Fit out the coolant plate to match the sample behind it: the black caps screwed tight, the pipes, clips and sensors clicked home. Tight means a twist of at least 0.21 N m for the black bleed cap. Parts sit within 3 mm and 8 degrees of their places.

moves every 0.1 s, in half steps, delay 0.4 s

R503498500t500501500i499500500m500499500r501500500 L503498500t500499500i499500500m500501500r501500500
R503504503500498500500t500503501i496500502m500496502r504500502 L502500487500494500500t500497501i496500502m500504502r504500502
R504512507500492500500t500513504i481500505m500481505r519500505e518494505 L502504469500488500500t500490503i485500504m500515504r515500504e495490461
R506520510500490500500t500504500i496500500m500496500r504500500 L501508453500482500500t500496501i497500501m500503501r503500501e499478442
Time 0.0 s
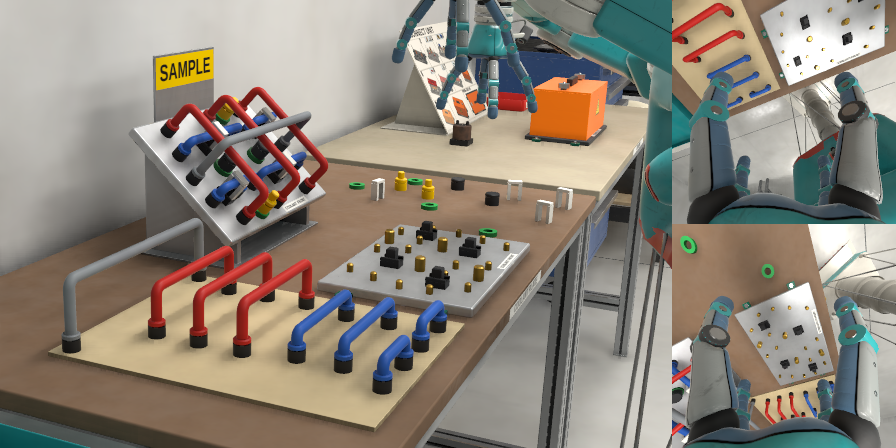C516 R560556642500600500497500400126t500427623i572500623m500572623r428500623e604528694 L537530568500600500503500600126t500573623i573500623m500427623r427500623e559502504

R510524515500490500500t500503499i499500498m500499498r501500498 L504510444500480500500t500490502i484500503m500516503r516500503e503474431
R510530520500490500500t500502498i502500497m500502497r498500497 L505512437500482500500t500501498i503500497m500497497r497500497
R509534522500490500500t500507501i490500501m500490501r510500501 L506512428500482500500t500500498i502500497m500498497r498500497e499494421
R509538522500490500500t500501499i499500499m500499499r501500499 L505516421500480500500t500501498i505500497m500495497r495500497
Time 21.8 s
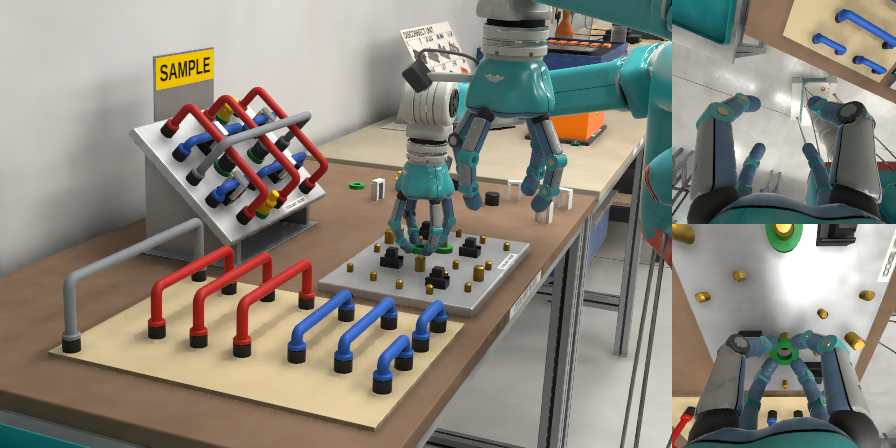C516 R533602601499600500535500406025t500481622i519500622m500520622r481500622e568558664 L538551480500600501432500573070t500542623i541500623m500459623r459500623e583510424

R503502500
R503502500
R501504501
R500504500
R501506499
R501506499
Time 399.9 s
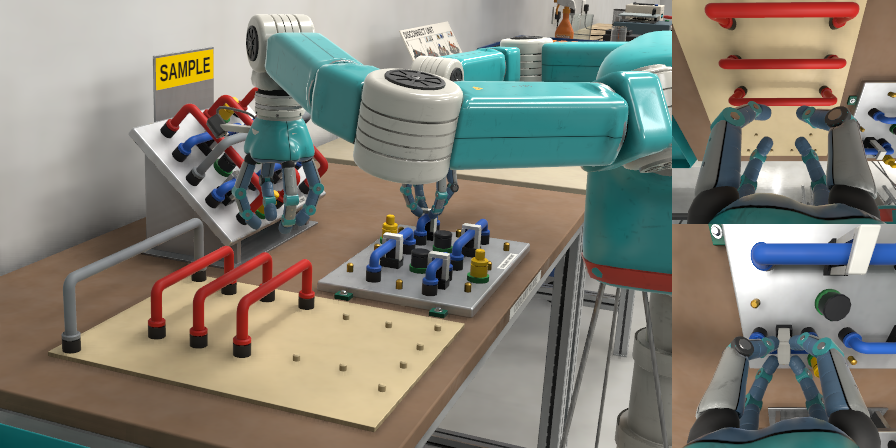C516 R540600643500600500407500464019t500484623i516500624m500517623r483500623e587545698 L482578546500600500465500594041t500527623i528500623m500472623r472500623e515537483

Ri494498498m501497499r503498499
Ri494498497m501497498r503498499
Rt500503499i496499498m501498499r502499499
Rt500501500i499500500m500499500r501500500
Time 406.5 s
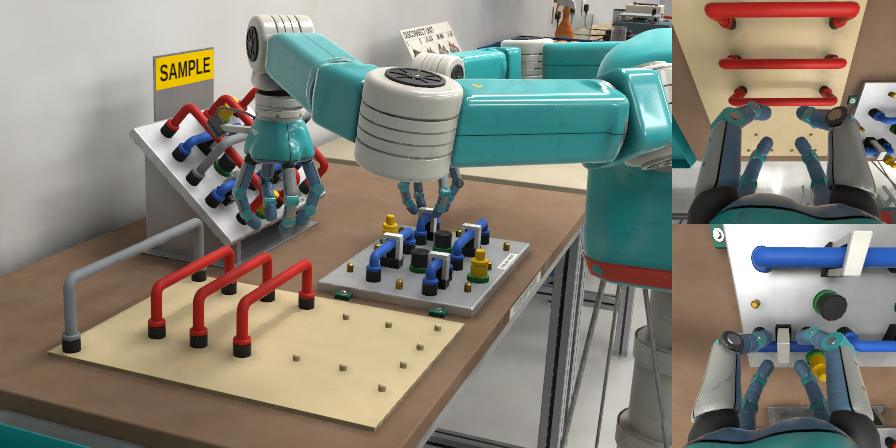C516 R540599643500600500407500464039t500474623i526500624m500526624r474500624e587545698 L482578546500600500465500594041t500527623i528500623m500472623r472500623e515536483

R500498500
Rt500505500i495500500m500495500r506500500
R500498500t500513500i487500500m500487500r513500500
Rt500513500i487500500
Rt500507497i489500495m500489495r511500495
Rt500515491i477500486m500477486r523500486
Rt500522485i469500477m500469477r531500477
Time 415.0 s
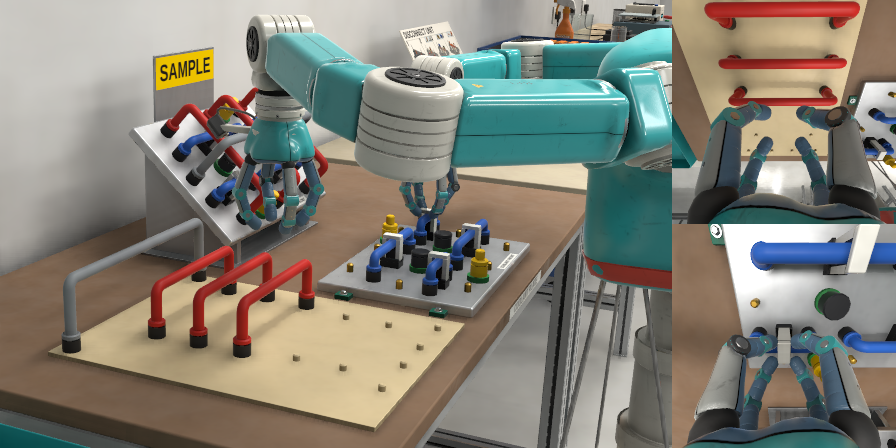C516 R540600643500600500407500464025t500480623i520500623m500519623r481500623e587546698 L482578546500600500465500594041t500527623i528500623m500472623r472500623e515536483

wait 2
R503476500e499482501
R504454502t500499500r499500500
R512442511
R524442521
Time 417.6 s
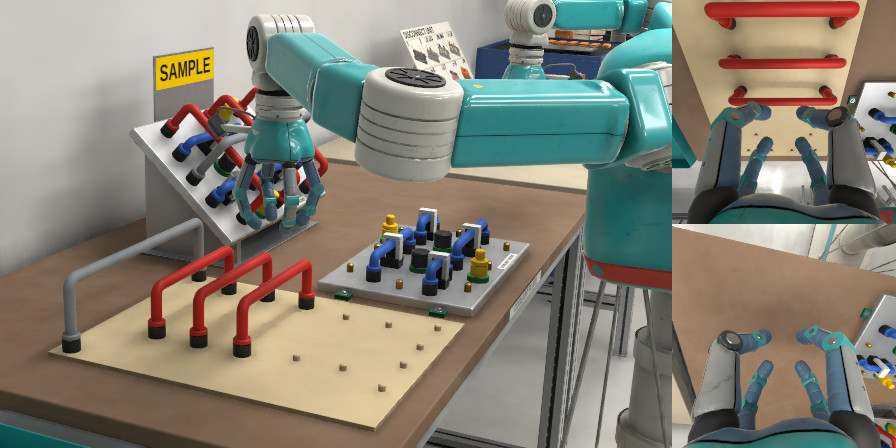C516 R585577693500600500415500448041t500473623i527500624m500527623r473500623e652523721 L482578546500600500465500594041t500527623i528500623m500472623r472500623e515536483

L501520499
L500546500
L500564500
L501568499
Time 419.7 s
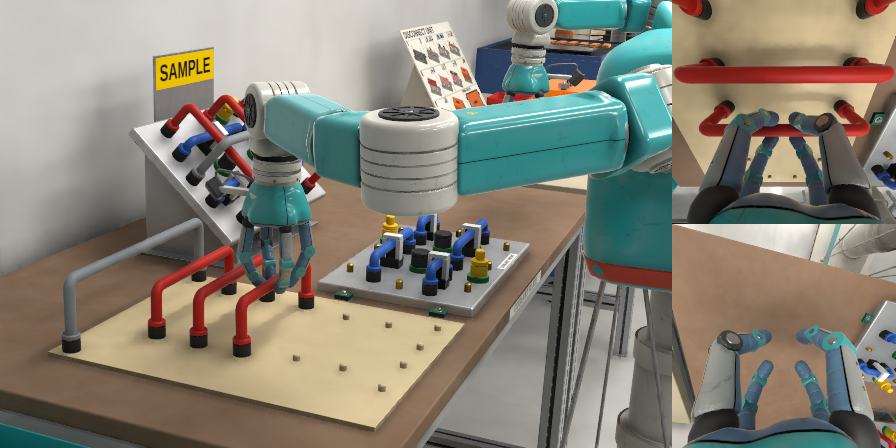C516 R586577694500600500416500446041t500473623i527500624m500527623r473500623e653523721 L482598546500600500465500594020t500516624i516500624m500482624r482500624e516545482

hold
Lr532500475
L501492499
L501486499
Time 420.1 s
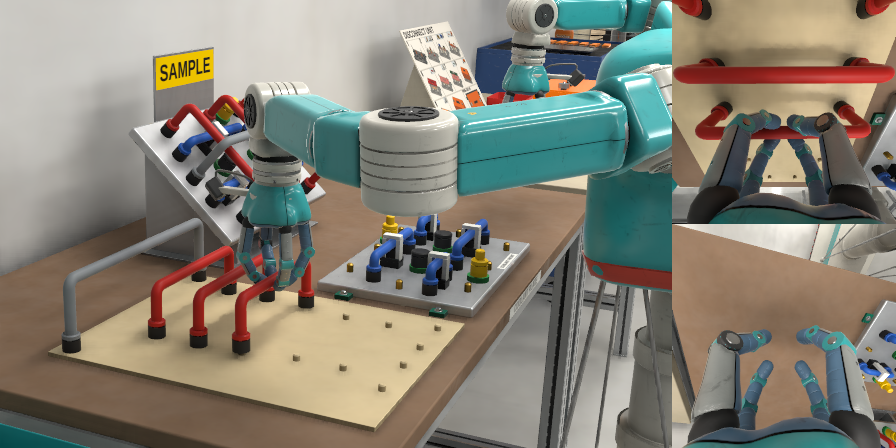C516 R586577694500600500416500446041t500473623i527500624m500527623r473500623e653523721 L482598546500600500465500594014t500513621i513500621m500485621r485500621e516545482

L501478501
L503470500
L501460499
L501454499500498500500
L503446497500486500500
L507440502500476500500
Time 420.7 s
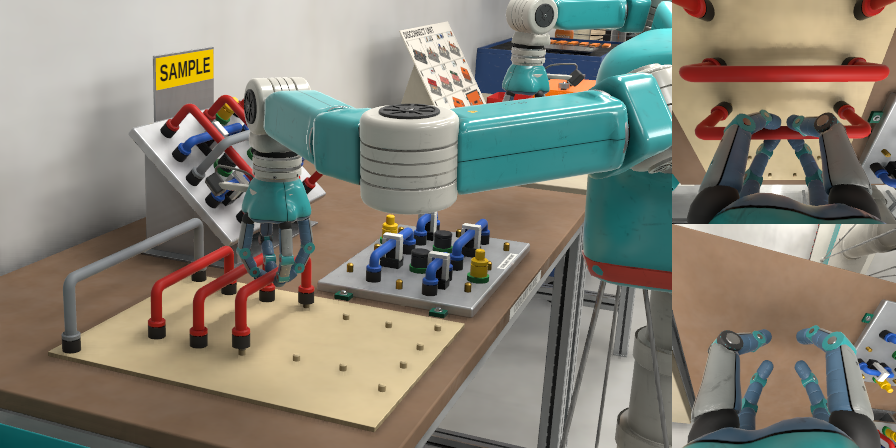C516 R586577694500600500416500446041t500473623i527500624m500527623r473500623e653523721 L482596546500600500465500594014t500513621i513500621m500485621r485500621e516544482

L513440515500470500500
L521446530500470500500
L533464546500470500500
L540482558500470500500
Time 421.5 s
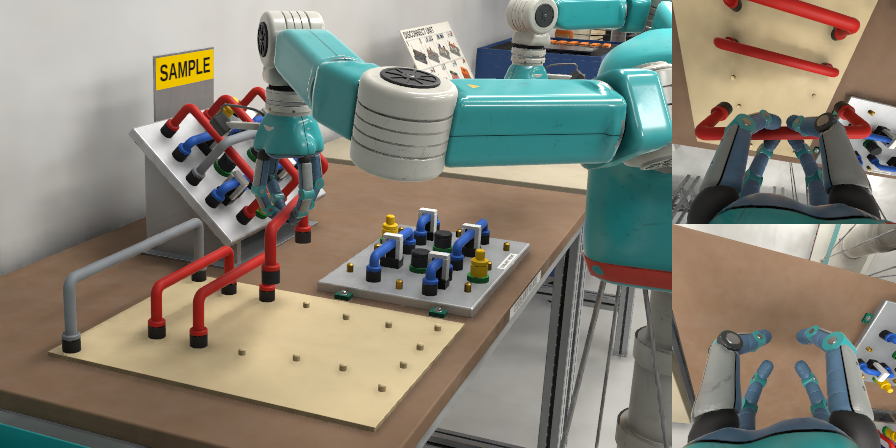C516 R586577694500600500416500446041t500473623i527500624m500527623r473500623e653523721 L487577553500600500439500580014t500513621i513500621m500486621r485500621e513537488

Re501496499 L557496580500470500500e484480567
L557496580500470500500
L559494582501470499500
L562496582501470499500
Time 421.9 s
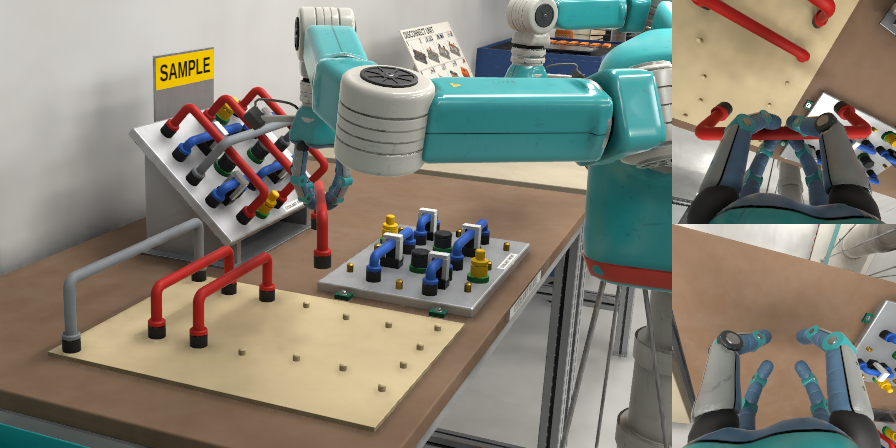C516 R586577694500600500416500446041t500473623i527500624m500527623r473500623e653523721 L498577569500600500423500564014t500513621i513500621m500486621r486500621e509537501

L562496582501470501500
L562496582501470501500i470501477r531501475
L560496580500470500500
L559496579500468500500
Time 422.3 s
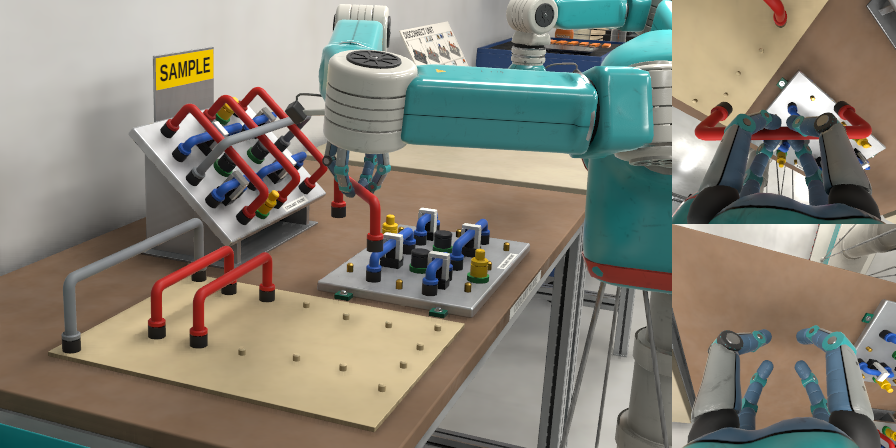C516 R586577694500600500416500446041t500473623i527500624m500527623r473500623e654522720 L510577586500600500411500546014t500513621i513500621m500486621r486500621e507535517

L559496576500468500500
L556496573500470500500
L554496573503470500500
L552498574503470500500
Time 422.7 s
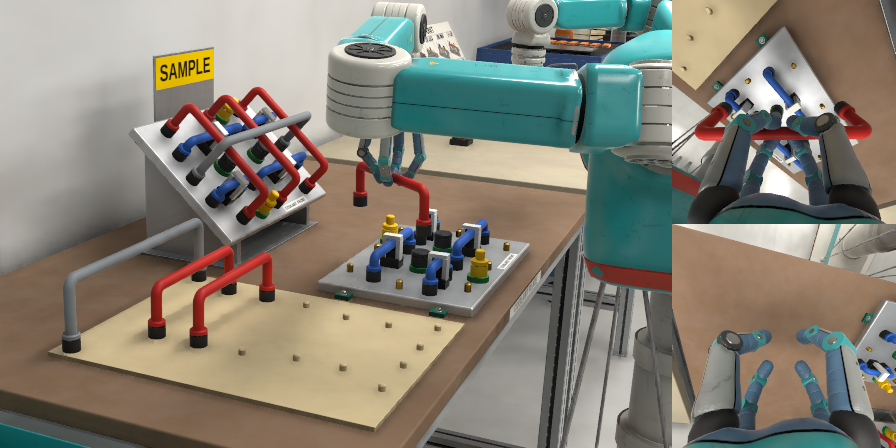C516 R586577694500600500416500446041t500473623i527500624m500527623r473500623e654522720 L522577601500600500404500528014t500513621i513500621m500486621r486500621e508535531

L551498570500470500500
L550496563500470500500
L546498558500470500500
L541504555501470501500
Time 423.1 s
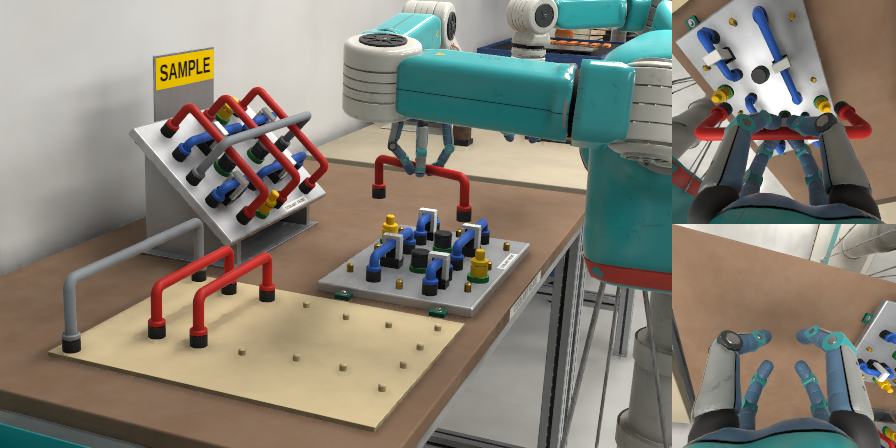C516 R586577694500600500416500446041t500473623i527500624m500527623r473500623e654523720 L534577618500600500400500505013t500513621i513500621m500486621r486500621e513534549

L533520543501472501500t500477484i470501478m500531476r531501476
L522534528500474500500i471501477r531501476
L510542515501482499500i471501478r531501476
L504540504i471501478r531501476
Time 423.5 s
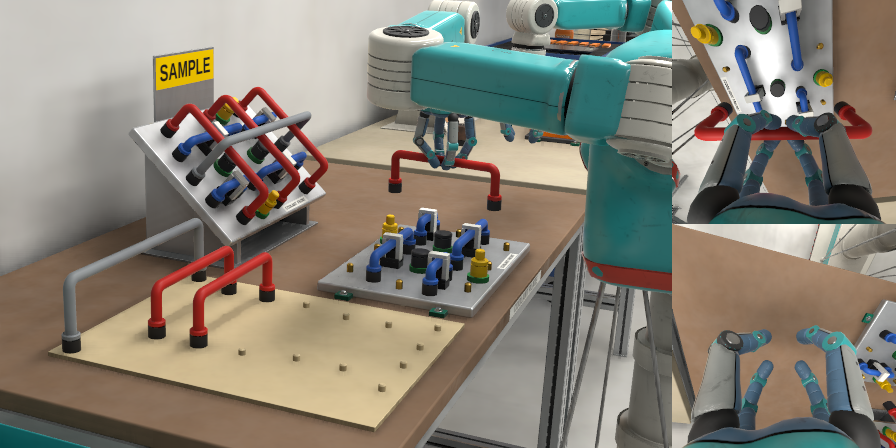C516 R586577694500600500416500446041t500473623i527500624m500527623r473500623e654523720 L545578633500600499402500480013t500513621i513500621m500486621r486500621e524532567

L501534499i471501478r531501476
L501526499i471501478r531501476
L501516499i471501478r531501476
L501508499t500478483i471501478r531501476
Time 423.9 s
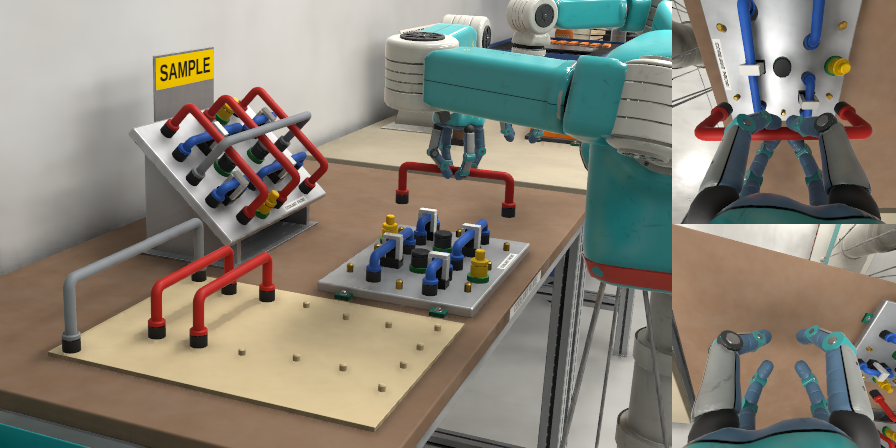C516 R586577694500600500416500446041t500473623i527500624m500527623r473500623e654523720 L549584639500600499406500465013t500513621i513500621m500486621r486500621e527535570

L501502499i471501478r531501476
Li471501478r531501476
Lt500478484i471501478r531501476
Li471501478r531501476
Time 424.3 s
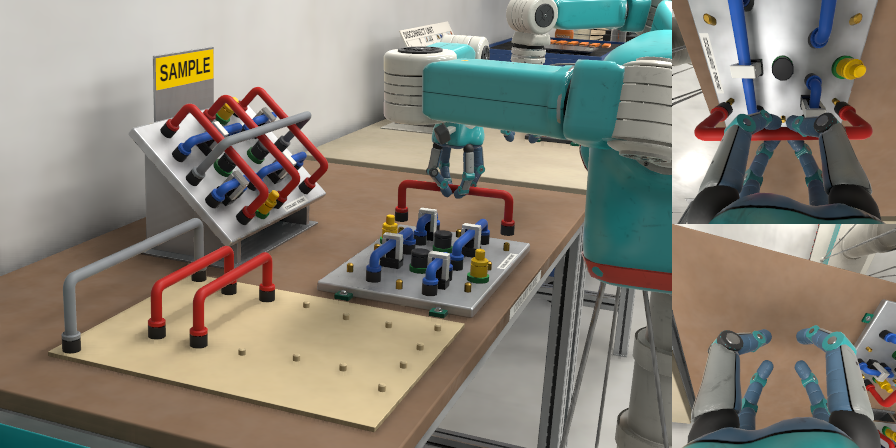C516 R586577694500600500416500446041t500473623i527500624m500527623r473500623e654523720 L549591639500600500406500465013t500513621i513500621m500486621r486500621e526539570

Li471501478r531501476
Li471502478r531501476
L501496499499500501500i471502478r531501476
L503498497497500503500i471502478r531501476
L504500499497498503500i471502478r531502475
L504502499i471502478r531502475
L503502500i471502478r531502475
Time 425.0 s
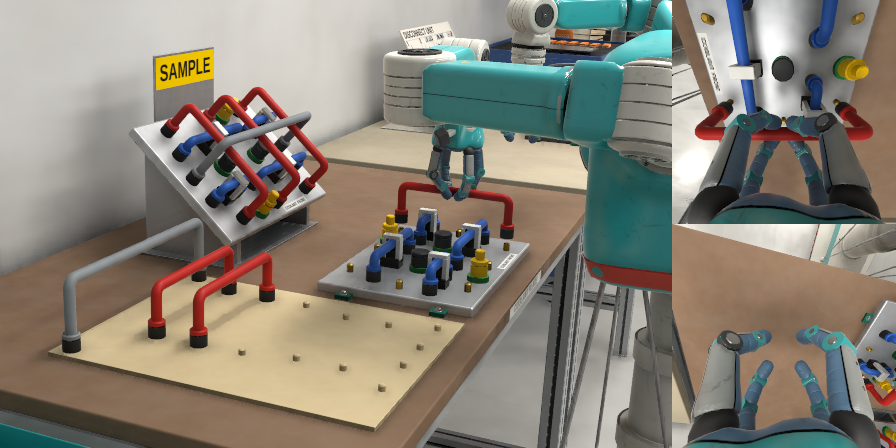C516 R586577694500600500416500446041t500473623i527500624m500527623r473500623e654522720 L549592638500600500406500465013t500512621i513500621m500486621r486500621e526540570

L501504499i471502478r531502476
L501506499i471502478r531502476
L501506499i471502478r531502476
L503504500i471502478r531502476
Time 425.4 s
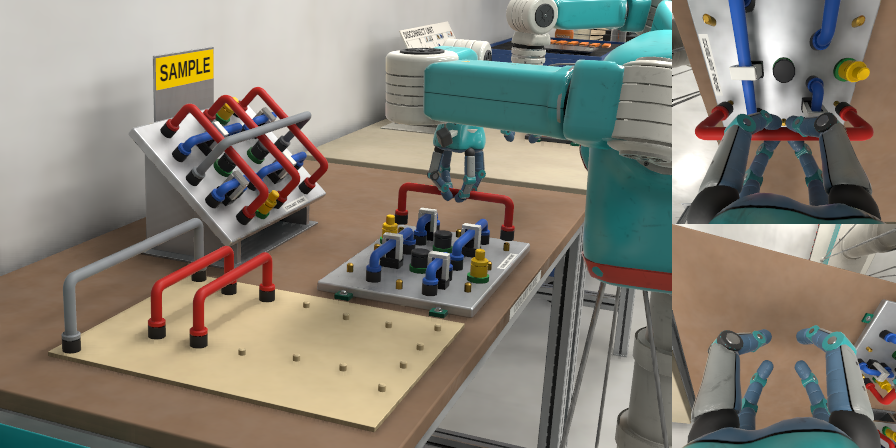C516 R586577694500600500416500446041t500473623i527500624m500527623r473500623e654522720 L550592638499600498407498464013t500512621i513500621m500486621r486500620e527539571

L501504501i471502478r531502476
L501502499i471502478r531502476
L501500499i471502478r531502475
Li471502478r531502475
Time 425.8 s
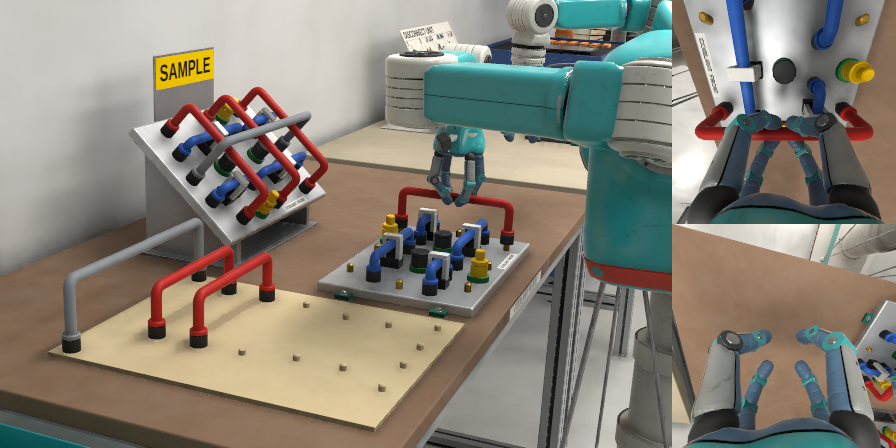C516 R586577694500600500416500446041t500473623i527500624m500527623r473500623e654523720 L550594638499600498407498464013t500512620i513500621m500486621r486500621e527541571

Li471502478r531502476
Li471502478r531502476
Li471502479r531502476
L501498499i471502478r531502475
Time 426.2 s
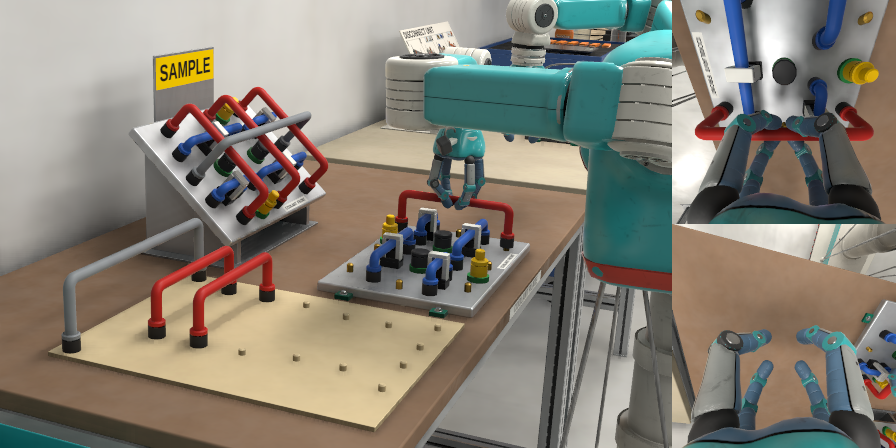C516 R586577694500600500416500446041t500473623i527500624m500527623r473500623e654523720 L550595638499600498407498464013t500512620i513500621m500486621r486500620e527541571

Li471502478r531502475
L500500500i471502479r531502476
L500500500i471502479r531502476
L501502499i471502479r531502476
L501502499i471502479r531502476
L501500499i472502479r531502476
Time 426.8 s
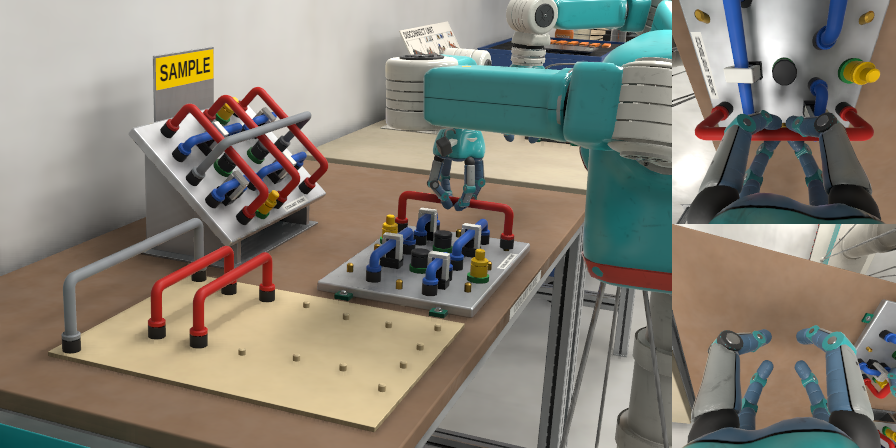C516 R586577694500600500416500446041t500473623i527500624m500527623r473500623e654522720 L550596638499600498407498464012t500512620i513500621m500486621r486500620e527541571

L501500499i472502479r531502476
L501502499i472502479r531502476
L501504499i472502479r531502476
L501504499i472502479r530502476
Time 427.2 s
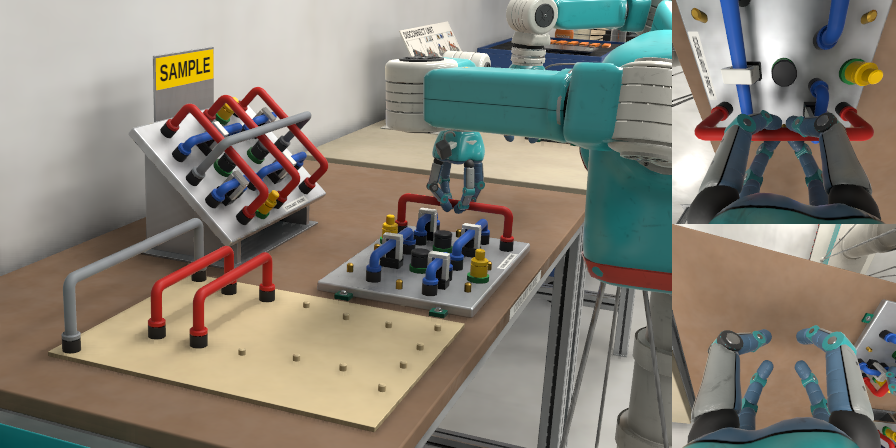C516 R586577694500600500416500446041t500473623i527500624m500527623r473500623e654522720 L550597638499600498407498464012t500512620i512500621m500486621r486500620e527542571

L501502499t500485490i477500481m500523482r522500483
L501502499
L503500500t500489493i481500486m500519487r518500488
Lt500509506i509500506m500491506r490500507
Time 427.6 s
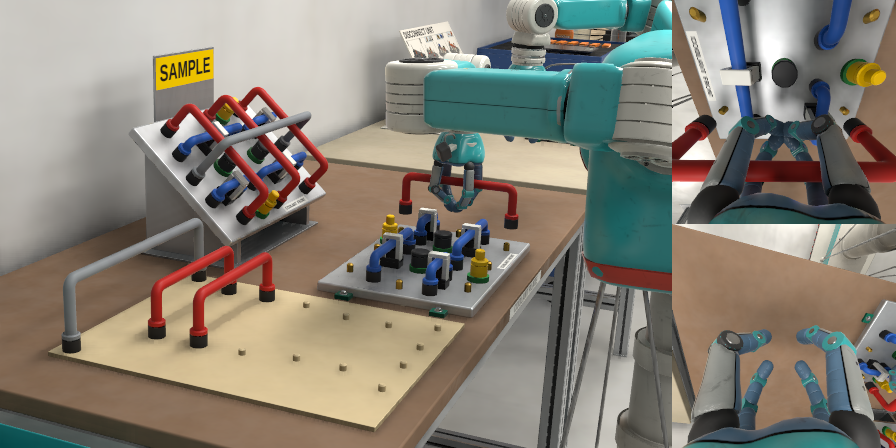C516 R586577694500600500416500446041t500473623i527500624m500527623r473500623e654523720 L550598638499600498407498464000t500506617i506500617m500494617r495500616e527542571

Lt500505503i502500502m500498502r497500503
Lt500494497i488500493m500512493r511500494
Lt500502501i502500501m500498501r499500501
Lt500496498i493500497m500507497r508500496
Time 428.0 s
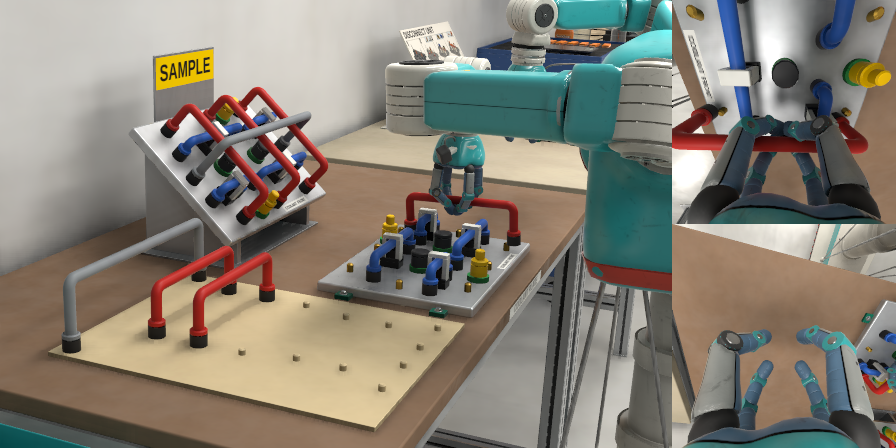C516 R586577694500600500416500446041t500473623i527500624m500527623r473500623e654523720 L550599638499600498407498464000t500507619i507500618m500493618r494500618e527543571

Lt500491495i486500491m500514491r515500491
Lt500491495i486500492m500514492r514500492
Lt500505504i506500504m500494504r494500504
Lt500506503r492500504
hold
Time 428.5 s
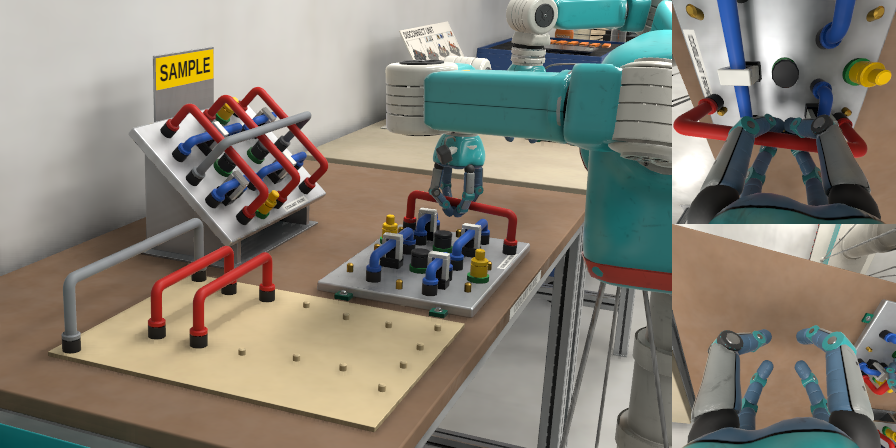C516 R586577694500600500416500446041t500473623i527500624m500527623r473500623e654522720 L550599638499600498407498464003t500509620i507500620m500493620r493500620e527543571

Lt500502501m500497501r497500501
hold
Lt500502500i502500500m500498500r499500500
Li502500500
Lt500502500i503500500m500498500r498500500
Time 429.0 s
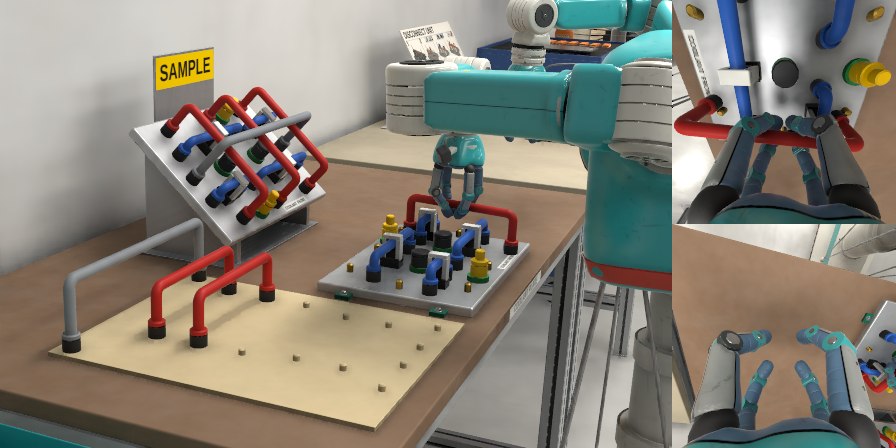C516 R586577694500600500416500446041t500473623i527500624m500527623r473500623e654522720 L550599638499600498407498464010t500512623i511500623m500488623r488500623e527543571

L500498500500502500500t500502500i503500500m500497500r497500500
L500498500500504500500t500502500i503500500m500497500r497500500
L501498499500504500500t500503500i503500500m500496500r497500500
L501496499500504500500
L501496499t500503500i503500500m500497500r497500500
L501496499500504500500i503500500r497500500
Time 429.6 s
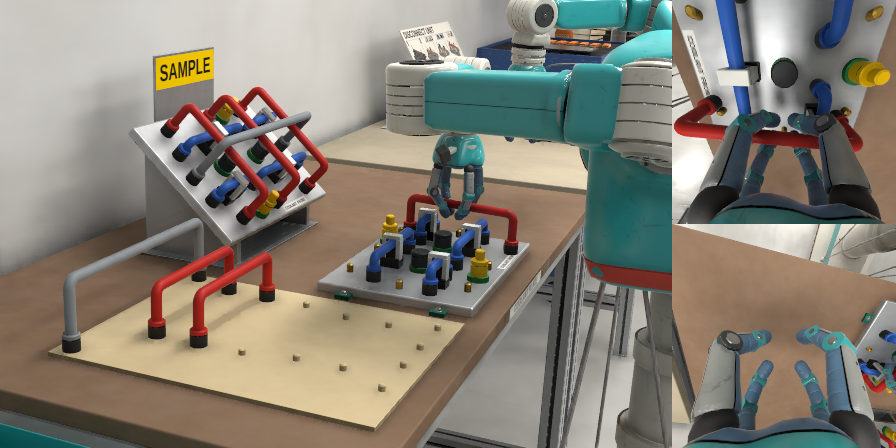C516 R586577694500600500416500446041t500473623i527500624m500527623r473500623e654523720 L550599638499600498406498465018t500516623i516500623m500485623r484500623e527543571

Lt500504500i504500500m500496500r496500500
L501496499500504500500t500502500m500497500
L501496499500504500500t500505500i505500500m500495500r495500500
L500496500500504500500t500502500i503500500m500497500r497500500
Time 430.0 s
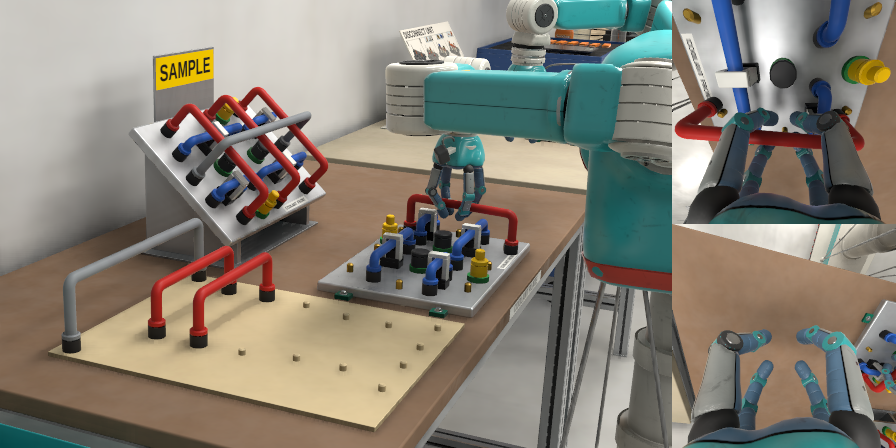C516 R586577694500600500416500446041t500473623i527500624m500527623r473500623e654523720 L550599638499600498405498468024t500519623i518500623m500481623r482500623e527543571

L500496500500504500500t500505500i505500500m500495500r495500500
L501496499500504500500r496500500
hold
L501496499501504501500
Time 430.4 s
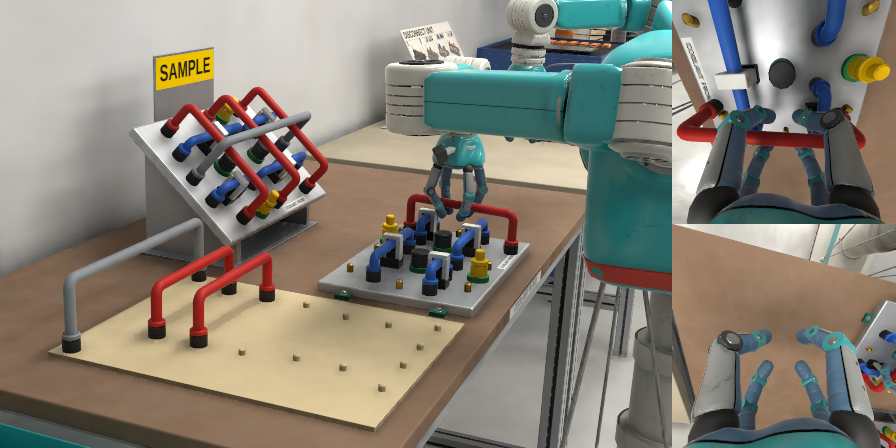C516 R586577694500600500416500446041t500473623i527500624m500527623r473500623e654523720 L550599638499600498405499470031t500522623i522500623m500478623r478500623e527543571

hold
hold
L503490500500502500500t500501500i501500500m500499500r499500500
L504484499500504500500
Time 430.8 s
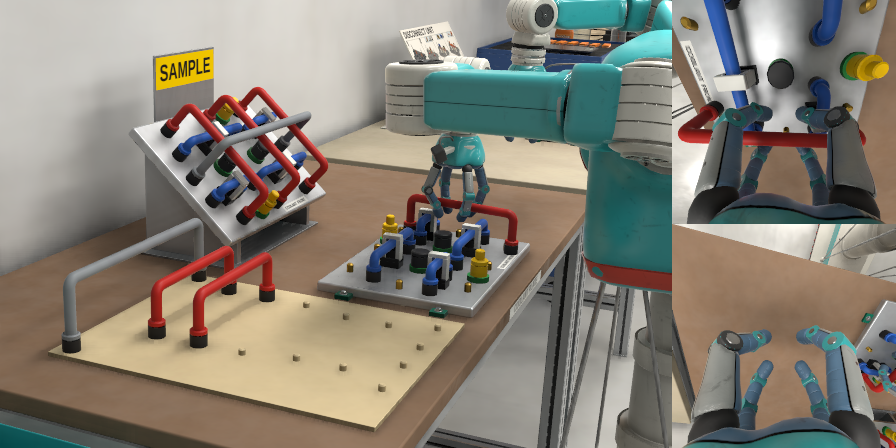C516 R586577694500600500416500446041t500473623i527500624m500527623r473500623e654523720 L550599638499600498404499472039t500526623i526500623m500474623r474500623e527543570

L506482498501506499500t500501500i501500500m500499500
L510484496501506499500i501500500
L510486496501504499500
L510488496
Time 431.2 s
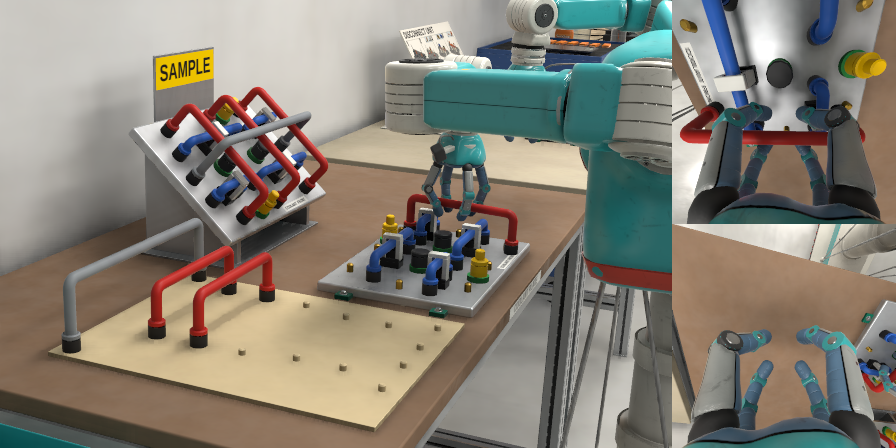C516 R586577694500600500416500446041t500473623i527500624m500527623r473500623e654523720 L550598638499600499403498475040t500527623i527500623m500473623r473500623e527542570

hold
L503494497
hold
hold
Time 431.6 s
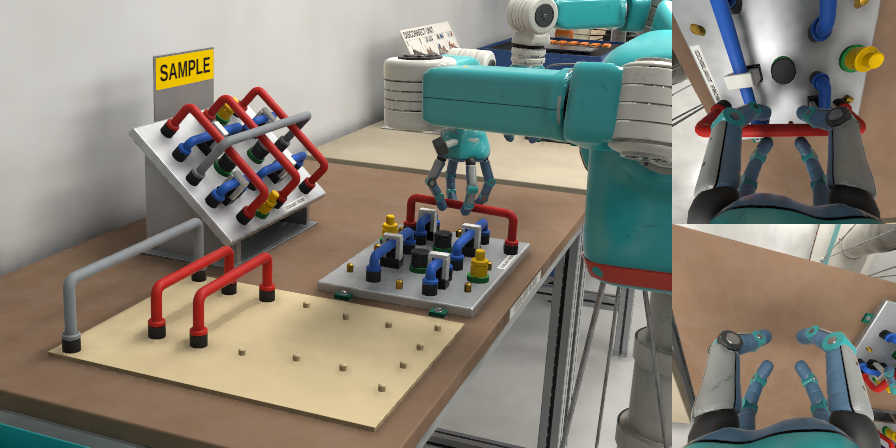C516 R586577694500600500416500446041t500473623i527500624m500527623r473500623e654523720 L552595637499600500402499478041t500527623i528500623m500473623r473500623e526541570

hold
Lt500492500i491500500m500508500r509500500
Lt500488500i488500500m500512500r512500500
Lt500488500i487500500m500512500r512500500
Lt500497499i494500498m500505498r505500498
Lt500489494i482500491m500517491r518500491
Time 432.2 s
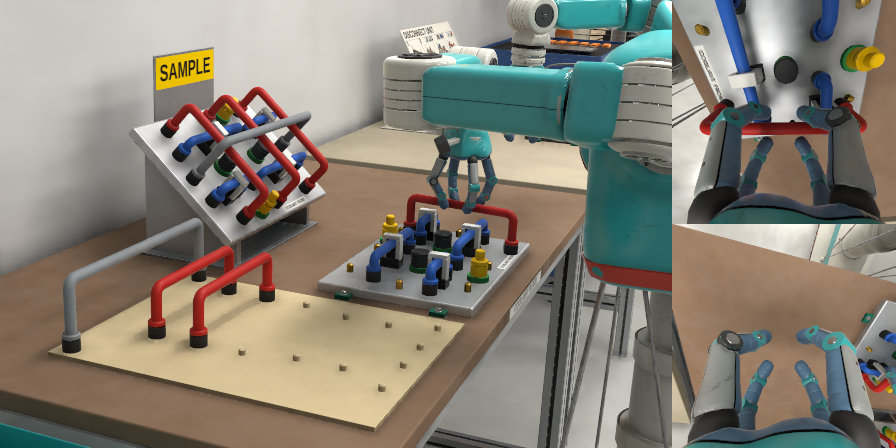C516 R586577694500600500416500446041t500473623i527500624m500527623r473500623e654523720 L552595637499600500402499478041t500527623i528500623m500473623r473500623e526541570

Lt500479486i471500479m500530479r530500479
Lt500474482i465500472m500535473r535500472
Li467500473m500533474r534500473
L500496497t500477484i468500474r533500474
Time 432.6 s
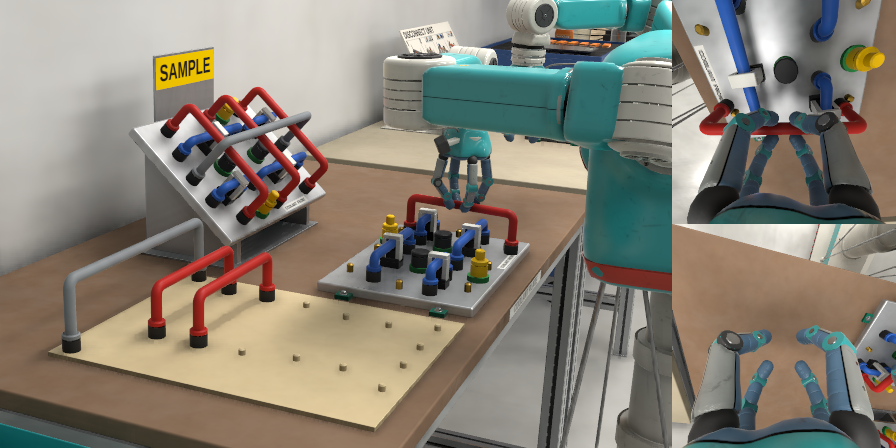C516 R586577694500600500416500446041t500473623i527500624m500527623r473500623e654522720 L552595637499600500402499478022t500518623i517500623m500482623r482500623e526541570

L501492499m500532475
L501490499i468500475
L500486500
L500484500
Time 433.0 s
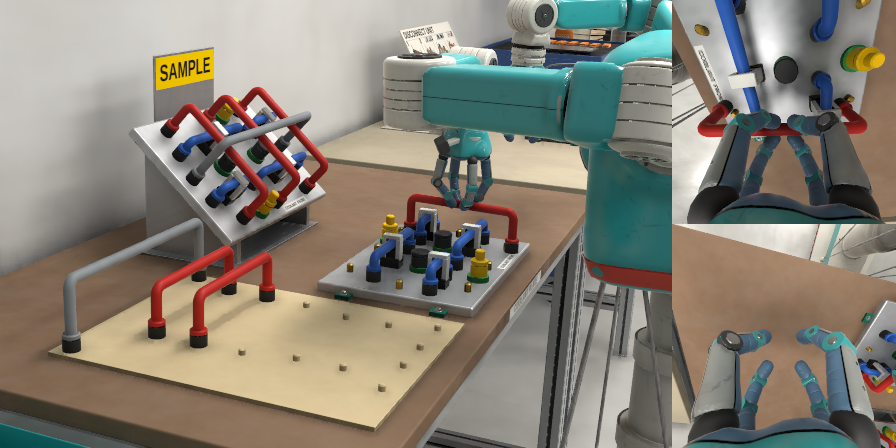C516 R586577694500600500416500446041t500473623i527500624m500527623r473500623e654523720 L552595637499600500402499478015t500514621i514500621m500485621r486500621e526541570

L500484500
L501484499
L500484500500498500500
L500486500500496500500
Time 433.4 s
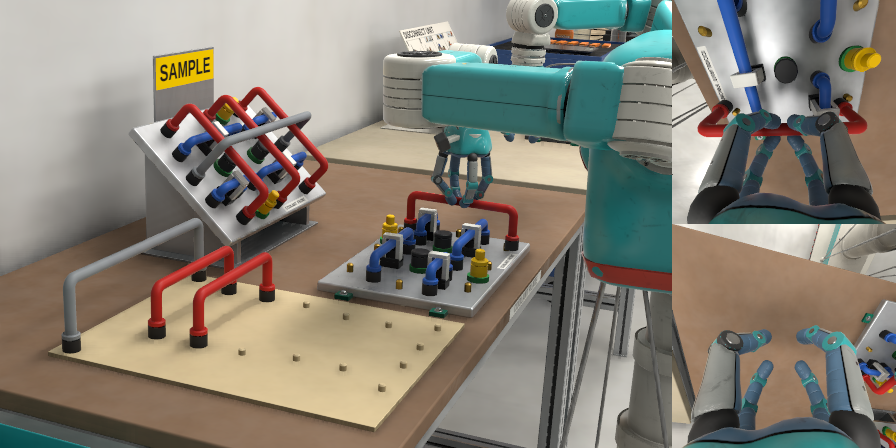C516 R586577694500600500416500446041t500473623i527500624m500527623r473500623e654522720 L552593637500600500402499478015t500514621i514500621m500485621r486500621e526540570

L497490503500492500500
L496494504500490500500
L496496504500488500500
L494496502500488500500
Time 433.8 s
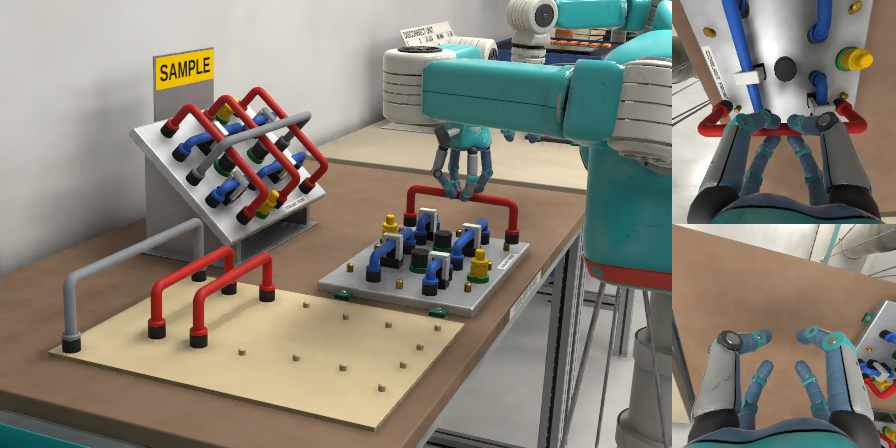C516 R586577694500600500416500446041t500473623i527500624m500527623r473500623e654522720 L552591637500600500403500476015t500514621i514500621m500485621r486500621e526539570

L494498502500490500500
L497498503500492500500
hold
L500496500
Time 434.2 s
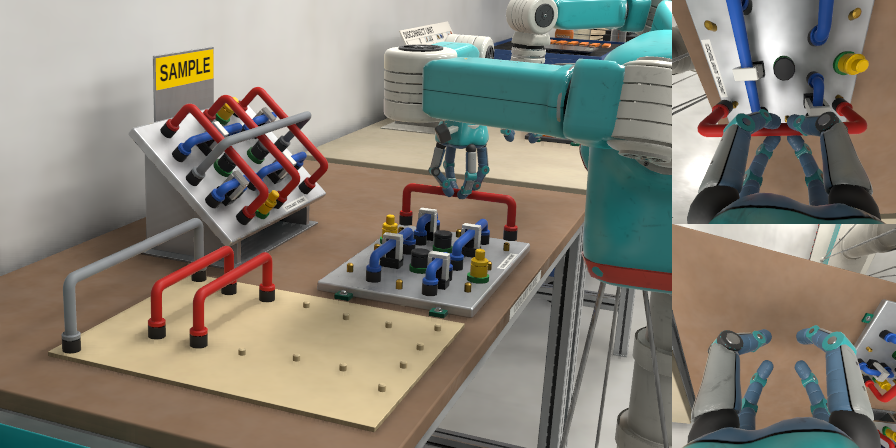C516 R586577694500600500416500446041t500473623i527500624m500527623r473500623e654523720 L551590638500600500405500470015t500514621i514500621m500485621r486500621e526538570

hold
hold
hold
hold
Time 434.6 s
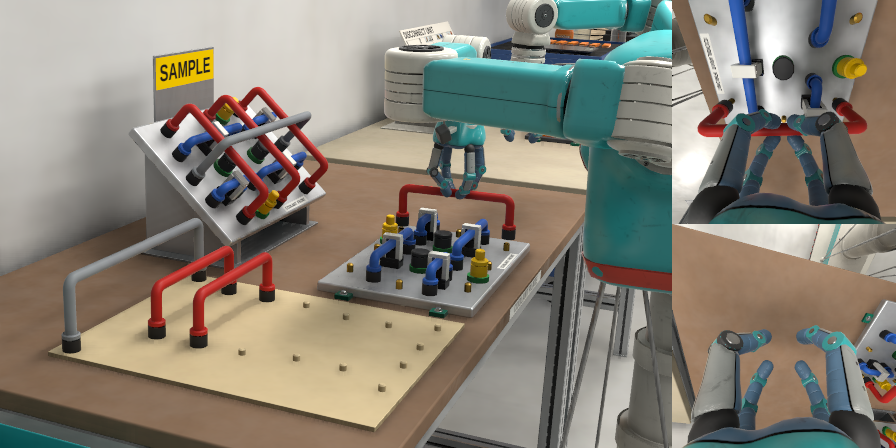C516 R586577694500600500416500446041t500473623i527500624m500527623r473500623e654523720 L550591639500600500406500465015t500514621i514500621m500485621r486500621e527538570

L501498499500502503500
L501500499501502504500
L503500500
L501502499
L501504499
L501504499
L503504500
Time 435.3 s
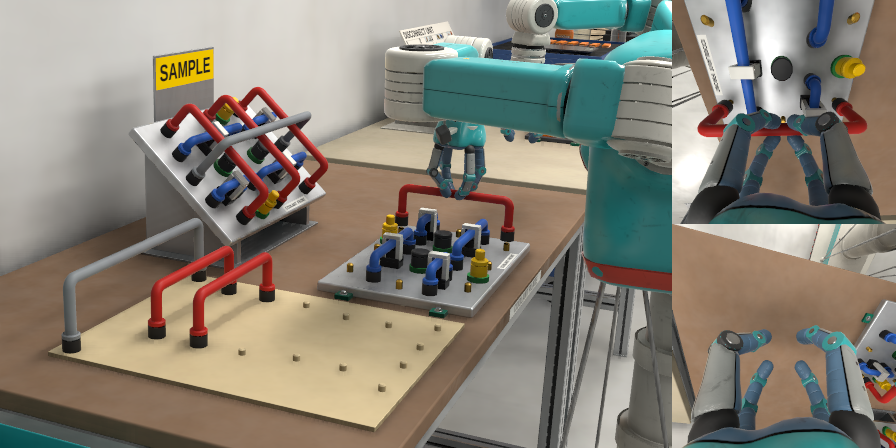C516 R586577694500600500416500446041t500473623i527500624m500527623r473500623e654523720 L550591639498600500406498466015t500514621i514500621m500485621r486500621e527538570

L503504500
L501502499
L501500499
hold
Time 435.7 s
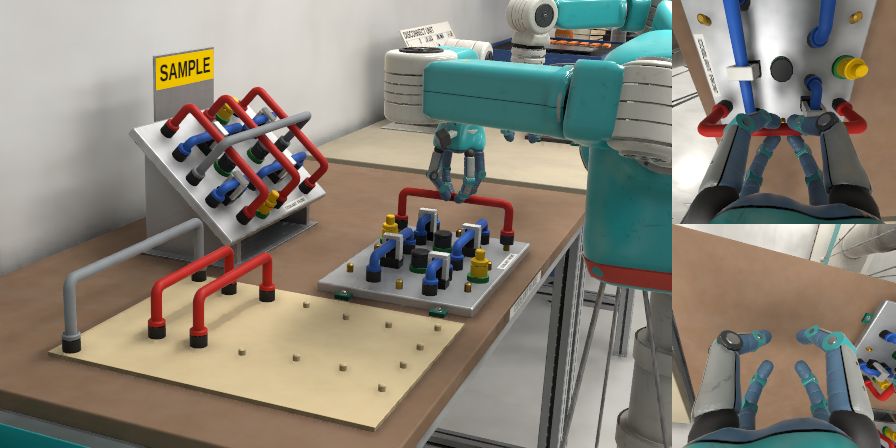C516 R586577694500600500416500446041t500473623i527500624m500527623r473500623e654523720 L550593639498600500406498466015t500514621i514500621m500485621r486500621e527539570

L500498500
hold
L501496499
hold
